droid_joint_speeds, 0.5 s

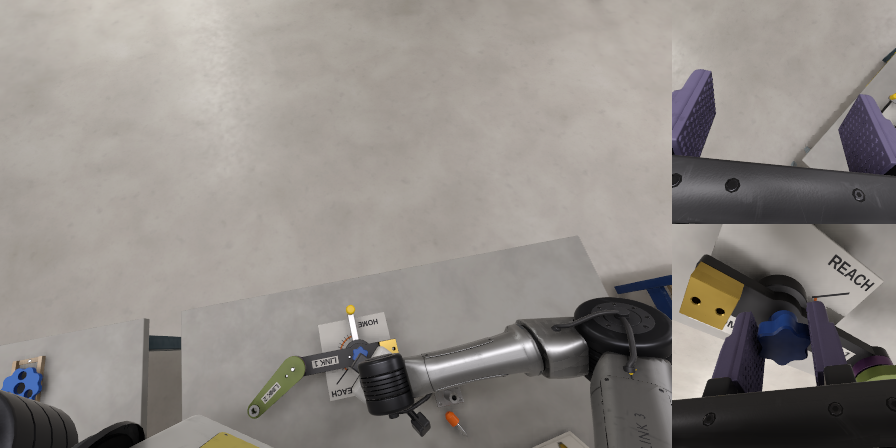R joints 61 21 -124 132 -140 80 -131, 187 -71 191, 0 0 -100, -96 27 0, 34. L joints 70 118 -25 126 -58 69 -7, 283 450 787, 76 -19 -62, -40 -89 -21, 94. Torso joints 624. Base. Head 20 69. Camera 213 19 898, 34 12 -93, 34 -94 0

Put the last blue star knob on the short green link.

[-0.02, -0.79, 0.05, -0.36, 0.31, 0.08, -0.41, 0.74, 0.00, 0.00, 0.00, 0.00, 0.00, 0.00, 0.00, 0.00, 0.000, 0.000, 0.000, 0.000, 0.00, 0.00]
